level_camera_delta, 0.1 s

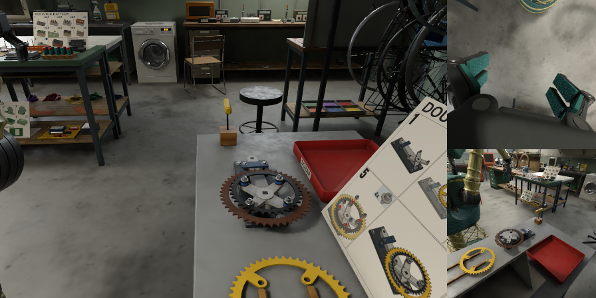R -708 209 952, 0 100 0, -99 0 -12, 112. Base. Camera 1312, 0 48 87, 100 0 0

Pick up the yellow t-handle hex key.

R500500499500500500500 B499500446
